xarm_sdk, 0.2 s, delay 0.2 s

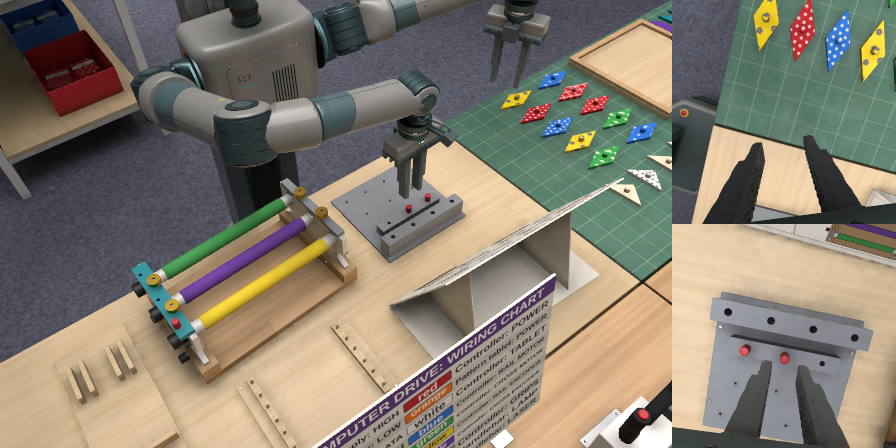R 497 163 961, 0 0 -100, 15 -99 0, 28. L 397 499 1059, 0 0 -100, 87 50 0, 45. Base. Camera 1224 -378 1902, -58 28 -76, 49 87 -6
right.set_servo_cartesian([497.1, 163.2, 960.7, 179.8, -0.1, 8.8])
right.set_gripper_position(188)
left.set_servo_cartesian([397.1, 498.8, 1059.5, -179.9, 0.0, 119.8])
left.set_gripper_position(301)
base.move(0.0, 0.0, 0.0)

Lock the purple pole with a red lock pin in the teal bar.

right.set_servo_cartesian([497.2, 163.5, 930.0, 179.9, -0.2, 8.7])
left.set_servo_cartesian([397.1, 499.0, 1059.3, -179.8, 0.0, 119.8])
base.move(0.0, 0.2, 0.0)
